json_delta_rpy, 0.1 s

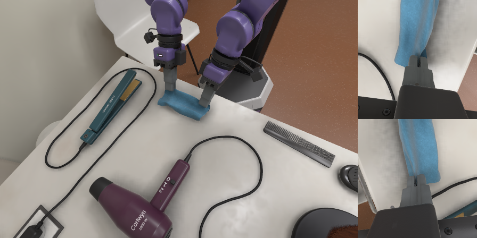R 582 -67 798, 45 14 -88, 89 1 46, 2. L 582 57 797, 46 -13 -88, -89 -1 -46, 2. Camera 830 180 1241, -32 -32 -89, -52 84 -12

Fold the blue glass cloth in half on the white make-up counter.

{"right": {"position": {"x": -5.7, "y": 0.2, "z": -3.5}, "rotation": {"roll": -0.1, "pitch": -1.5, "yaw": -0.2}, "grip": 0.01}, "left": {"position": {"x": -6.0, "y": -0.2, "z": -3.5}, "rotation": {"roll": 0.0, "pitch": -1.3, "yaw": 0.0}, "grip": 0.01}}
